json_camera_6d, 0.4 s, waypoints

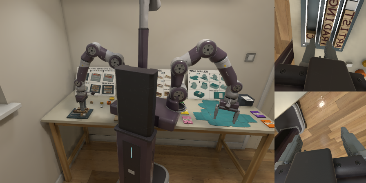R 544 171 915, -1 91 42, 90 19 -40, 94. L -431 133 1175, -3 91 41, 10 -40 91, 25. Base. Camera 674, 1 -91 -41
{"right": {"position": [0.544, 0.171, 0.915], "rotation": [0.440, -0.370, 0.819, 0.898, 0.190, -0.397], "gripper": 0.094}, "left": {"position": [-0.431, 0.133, 1.175], "rotation": [-0.995, -0.064, 0.082, 0.101, -0.404, 0.909], "gripper": 0.025}, "base": [0.000, 0.000, 0.000]}

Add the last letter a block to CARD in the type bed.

{"right": {"position": [0.544, 0.170, 0.916], "rotation": [0.440, -0.369, 0.819, 0.898, 0.190, -0.396], "gripper": 0.094}, "left": {"position": [-0.373, 0.096, 1.260], "rotation": [-0.975, -0.152, 0.161, 0.210, -0.402, 0.891], "gripper": 0.037}, "base": [0.000, 0.000, 0.000]}
